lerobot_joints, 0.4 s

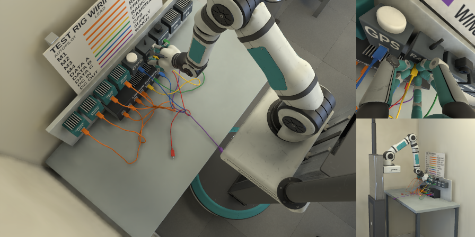R joints 0 47 128 1 -46 111, 619 -7 1040, 78 -2 -63, -25 -93 -28, 23, tips 0 -21 144, 14 -5 142, 12 14 143, -6 18 143, -17 -10 144. Torso joints 918. Base. Camera 192 420 2126, 16 -24 -96, -79 -61 2
{"j1.pos": 0.5, "j2.pos": 47.1, "j3.pos": 127.6, "j4.pos": 1.0, "j5.pos": -46.1, "j6.pos": 110.9, "grip.pos": 15, "thumb_x.pos": 0.0, "thumb_y.pos": -21.1, "thumb_z.pos": 144.0, "index_x.pos": 14.4, "index_y.pos": -4.8, "index_z.pos": 141.9, "middle_x.pos": 11.6, "middle_y.pos": 14.4, "middle_z.pos": 143.1, "ring_x.pos": -6.0, "ring_y.pos": 18.5, "ring_z.pos": 143.4, "little_x.pos": -16.7, "little_y.pos": -10.5, "little_z.pos": 143.7, "t1.pos": 918.1, "forward.pos": 0.0, "left.pos": 0.0, "turn_left.pos": 0.0}

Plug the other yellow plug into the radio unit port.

{"j1.pos": 0.5, "j2.pos": 46.3, "j3.pos": 130.8, "j4.pos": 1.0, "j5.pos": -48.6, "j6.pos": 111.0, "grip.pos": 28, "thumb_x.pos": 0.0, "thumb_y.pos": -29.4, "thumb_z.pos": 146.7, "index_x.pos": 31.0, "index_y.pos": -9.9, "index_z.pos": 147.3, "middle_x.pos": 17.3, "middle_y.pos": 24.5, "middle_z.pos": 147.0, "ring_x.pos": -19.2, "ring_y.pos": 25.2, "ring_z.pos": 146.8, "little_x.pos": -29.0, "little_y.pos": -9.6, "little_z.pos": 146.8, "t1.pos": 918.1, "forward.pos": -0.2, "left.pos": 0.0, "turn_left.pos": 0.0}
